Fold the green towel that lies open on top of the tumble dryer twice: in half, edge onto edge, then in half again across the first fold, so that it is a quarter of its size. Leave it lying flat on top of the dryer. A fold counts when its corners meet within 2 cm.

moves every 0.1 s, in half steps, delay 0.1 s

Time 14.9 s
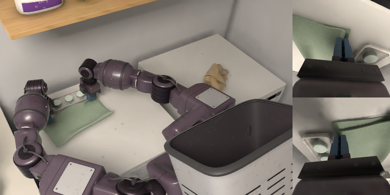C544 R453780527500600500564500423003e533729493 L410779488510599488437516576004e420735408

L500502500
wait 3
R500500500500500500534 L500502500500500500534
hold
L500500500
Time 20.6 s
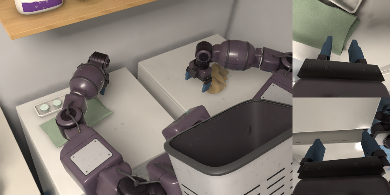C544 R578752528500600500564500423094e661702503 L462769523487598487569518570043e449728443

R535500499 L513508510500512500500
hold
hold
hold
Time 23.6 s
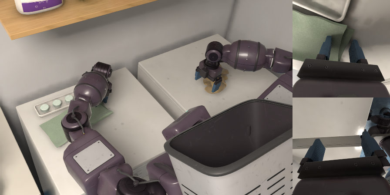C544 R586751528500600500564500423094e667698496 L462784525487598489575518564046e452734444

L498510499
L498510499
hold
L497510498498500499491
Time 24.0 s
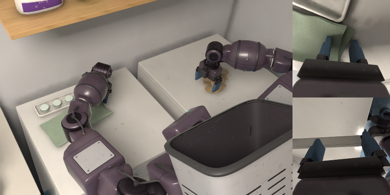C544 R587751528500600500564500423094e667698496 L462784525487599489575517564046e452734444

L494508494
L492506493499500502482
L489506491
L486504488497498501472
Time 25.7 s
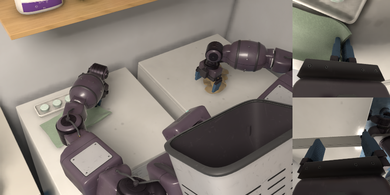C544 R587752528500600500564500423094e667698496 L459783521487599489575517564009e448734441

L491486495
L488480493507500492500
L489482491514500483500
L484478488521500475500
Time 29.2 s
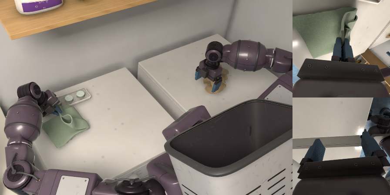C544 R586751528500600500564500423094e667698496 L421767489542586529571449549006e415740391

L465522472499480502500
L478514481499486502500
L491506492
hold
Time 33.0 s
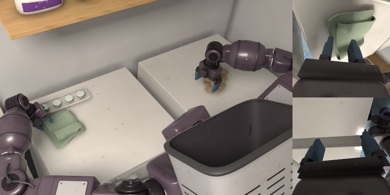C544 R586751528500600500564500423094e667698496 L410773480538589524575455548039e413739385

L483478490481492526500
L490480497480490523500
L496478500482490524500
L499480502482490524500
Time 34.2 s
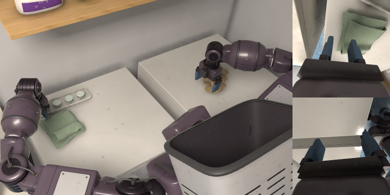C544 R586751528500600500564500423094e667698496 L407764478503600502576497565039e414730391

L525552516
L522548517500502500500
L516542512
L509532508
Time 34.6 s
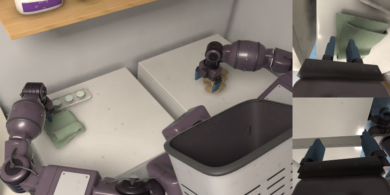C544 R586752528500600500564500423094e667698496 L411773481503600502576496564027e415734393

L505530503
L503528504
L500518500
L500506500
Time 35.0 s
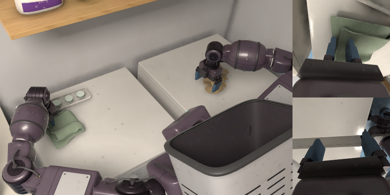C544 R586751528500600500564500423094e667698496 L412779482503600502577496564027e415737394

hold
hold
hold
hold
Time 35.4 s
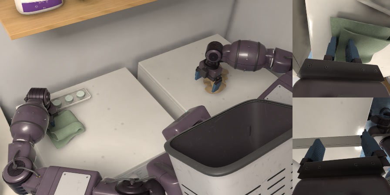C544 R586751528500600500564500423094e667698496 L412780482503600503577496564027e415737394

L500502500
L500504500
L500506500
L500506500
L500506500
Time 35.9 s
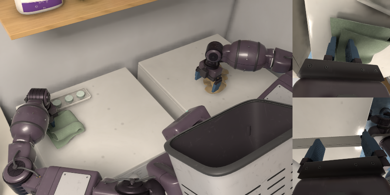C544 R586752528500600500564500423094e667698496 L412781482503600503577496564027e415738394

L500506500
hold
hold
hold
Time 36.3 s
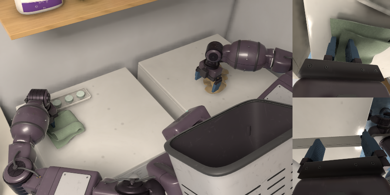C544 R586751528500600500564500423094e667698496 L412781482503600503577496564027e415738394

hold
L500504500
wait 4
L500504500
hold
hold
hold
L500504500
hold
hold
hold
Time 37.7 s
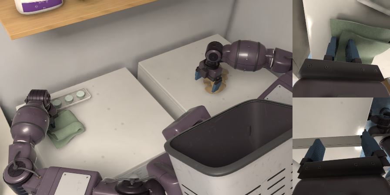C544 R586752528500600500564500423094e667698496 L412782482503600503577496564027e415738394

L502504501500500500490
L502504501500500500490
L500504500500500500490
L500502500500500500490
L498504499
hold
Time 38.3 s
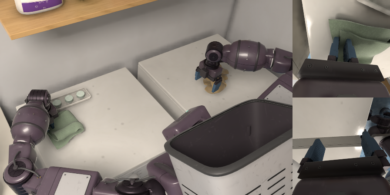C544 R586752528500600500564500423094e667698496 L412782482503600503577495564016e415738394

L500504500500500500492
L503504504500500500492
L506506506500500500495
L508506507498500499495
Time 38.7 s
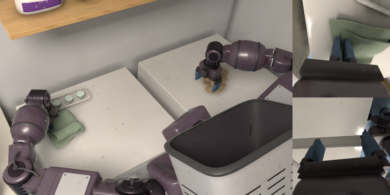C544 R586751528500600500564500423094e667698496 L412782482504600503577495564010e415738394

L508504507498500499495
L508504507
L506504506
hold
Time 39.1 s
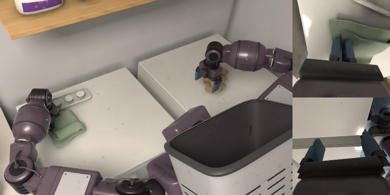C544 R586752528500600500564500423094e667698496 L414782484504600503577495564010e416739395

L502504501
hold
hold
hold
hold
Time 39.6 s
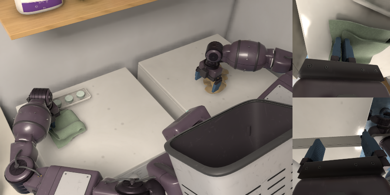C544 R586751528500600500564500423094e667698496 L414782484504600503577495564008e416738396

L500492500
L502484501503500499500
L503474504507500495500
L502468505511502488500
L500458509515504481500
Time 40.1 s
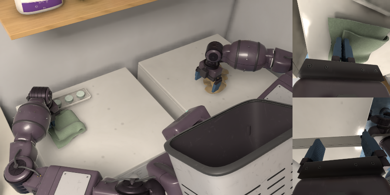C544 R586752528500600500564500423094e667698496 L415779484505600505576493564005e416738395

L498458508520506477500
L495470504521506475500
L489488499518506476500
L487508495513504480500
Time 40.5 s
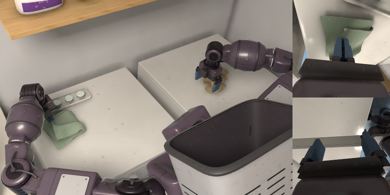C544 R587751528500600500564500423094e667698496 L414771486520597516576474559004e415737392

L487522490510500487500
L490528490508500491500
L491526492506500494500
L495516497
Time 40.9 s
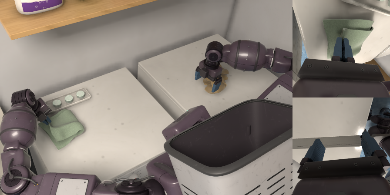C544 R586751528500600500564500423094e667698496 L412774484531592523573462556004e414741388

hold
hold
hold
hold
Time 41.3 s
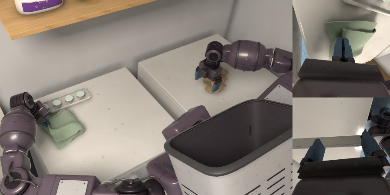C544 R586751528500600500564500423094e667698496 L411776484532592525573460555004e414742388

hold
L500500500500500500532
L500500500
hold
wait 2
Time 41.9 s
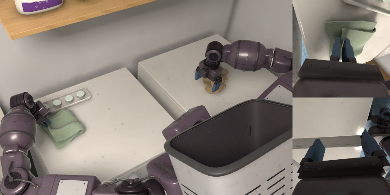C544 R586751528500600500564500423094e667698496 L411776484532592525573460555024e414742388

hold
hold
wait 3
L496494495496500503500
L486482488492498509500
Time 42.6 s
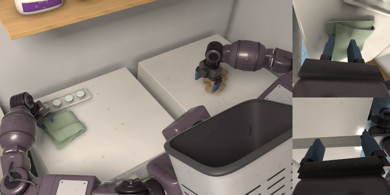C544 R586752528500600500564500423094e667698496 L411776483531592524573461556036e414742388

L478468481488498514500
L477464480486496517500
L482466483482496520500
L489470487480496523500
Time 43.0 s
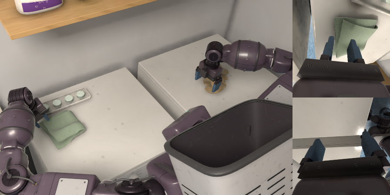C544 R586751528500600500564500423094e667698496 L407770480522596517575472560036e414737387

L496470491479496525500
L499472490480496523500
L499478493485498519500
L499490497492498509500
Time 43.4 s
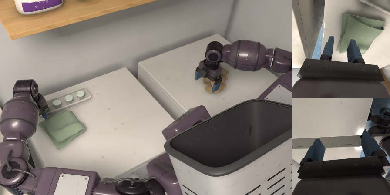C544 R586751528500600500564500423094e667698496 L406764478504600503576495564036e414731391

hold
hold
L500500500
L500502500500500500497e499494497
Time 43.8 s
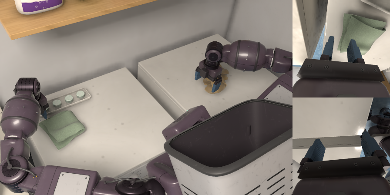C544 R586752528500600500564500423094e667698496 L406763478503600502576496565036e414730391

L504522505502500497500
L506546510506502494500
L509560512507502492500
L508556511507500492500
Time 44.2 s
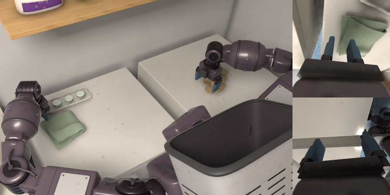C544 R586752528500600500564500423094e667698496 L407771480506600505576492564033e414734391

L507544508
L503534506504500497500
L503532504
L503530504
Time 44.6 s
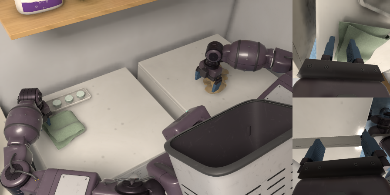C544 R586751528500600500564500423094e667698496 L408778481509599507576489564033e414737391

L502520501
hold
hold
hold
hold
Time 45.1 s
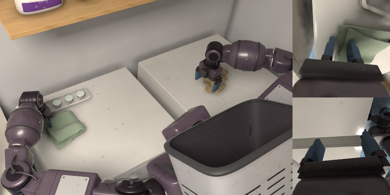C544 R586752528500600500564500423094e667698496 L408781481509599507576489564033e415739391

L500500500
hold
L500502500
L500506500
L500508500
L502508501
L502506501
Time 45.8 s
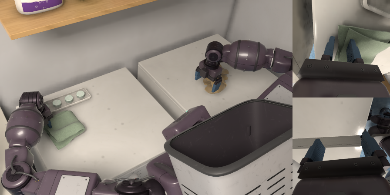C544 R586751528500600500564500423094e667698496 L408782481509599507576488564033e415739391

L500506500
L500504500
hold
hold
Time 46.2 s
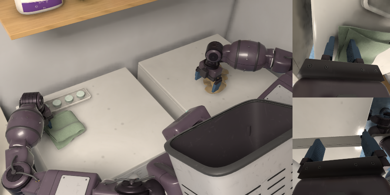C544 R586752528500600500564500423094e667698496 L408783481509599508576488564033e415740391

L500502500500500500491
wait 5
L498504499
hold
hold
L500504500
L502506501497500501490
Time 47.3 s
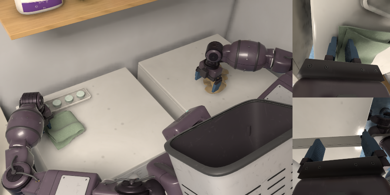C544 R586752528500600500564500423094e667698496 L409783481509599508576488564025e415740391

L503504502497500501490
L504504505499500502490
L506504506
L506504506500500500492
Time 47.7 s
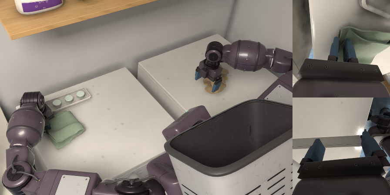C544 R586751528500600500564500423094e667698496 L409783482508599507576489564015e415740392

L506504506500500500493
L506504506
L508504507
hold
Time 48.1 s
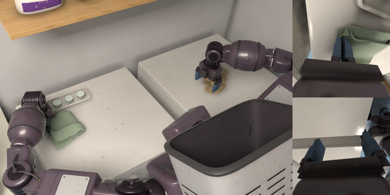C544 R586751528500600500564500423094e667698496 L410782483508599507576489564006e415740393

L505504503
hold
hold
R500500500
hold
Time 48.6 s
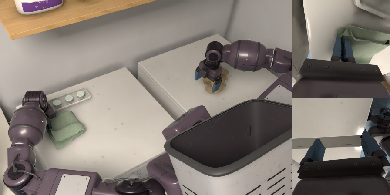C544 R586751528500600500564500423094e667698496 L411782483508599507576489564006e415740393

hold
L500496500
L502490501499500497500
L503484502
L503482502503500495495
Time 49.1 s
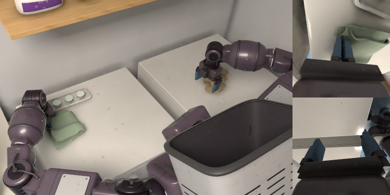C544 R586751528500600500564500423094e667698496 L411781483509599507576488564006e415740393

L503476502506500494500
L503476499507500492500
L504484500
hold
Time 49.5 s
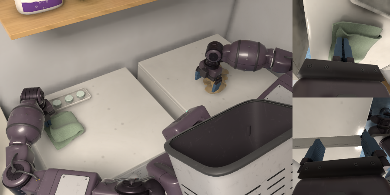C544 R586751528500600500564500423094e667698496 L412776483513599511575483564003e415739392

L500500500501500498500
hold
hold
hold
